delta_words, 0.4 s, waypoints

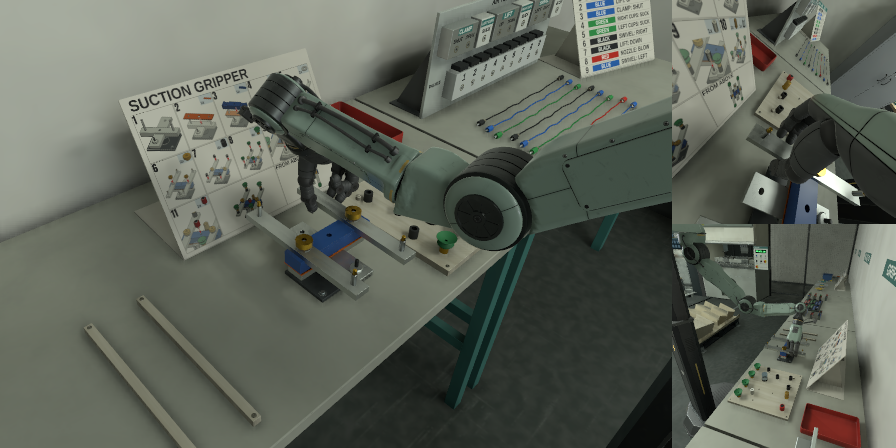R 13 582 806, -1 100 -2, 73 2 69, 39, tips 19 27 149, 31 85 150, 8 85 149, -13 49 79. Base. Camera 669, 4 62 78, 100 -6 0

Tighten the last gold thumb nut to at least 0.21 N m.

R tipaway 0 close 14t500509500i500492500m500492500r500500500 B500500500
